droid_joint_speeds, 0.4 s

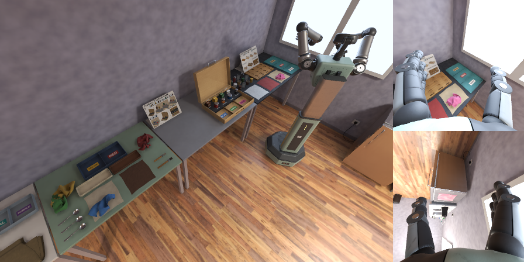R joints 139 10 -145 103 -81 34 160, 504 -303 492, -10 -56 -82, 99 -17 0, 126, tips 0 -76 145, 23 74 147, 0 74 147, -23 74 147. L joints 153 25 -130 131 -74 -39 -69, 615 199 692, 97 17 -17, 18 -98 0, 126, tips 0 76 145, 23 -74 147, 0 -74 147, -23 -74 147. Torso joints 922. Base. Camera -1860 930 1618, 63 15 -76, 22 -98 -1

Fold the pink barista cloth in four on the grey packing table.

[0.00, 0.01, 0.00, 0.01, 0.00, 0.00, 0.00, 0.00, 0.000, 0.000, 0.000, 0.000, 0.000, 0.000, 0.000, 0.000, 0.000, 0.000, 0.000, 0.000, 0.00, -0.01, 0.00, 0.00, -0.01, 0.00, 0.01, 0.00, 0.000, 0.000, 0.000, 0.000, 0.000, 0.000, 0.000, 0.000, 0.000, 0.000, 0.000, 0.000, 0.000, 0.192, 0.069, 0.470]
